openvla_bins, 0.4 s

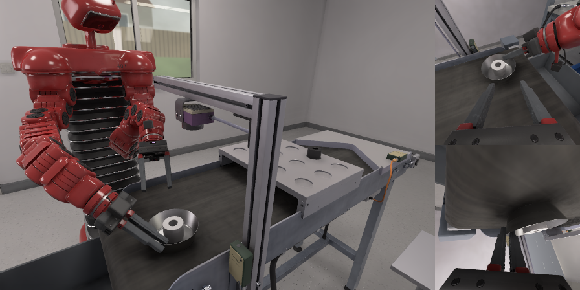R -126 218 489, 79 61 9, 35 -56 75, 6. L -168 113 614, 22 85 -49, -96 9 -28, 57. Camera 1235, 2 -93 -35

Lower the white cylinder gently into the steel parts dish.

128 128 128 128 128 128 21 125 127 131 128 128 128 181
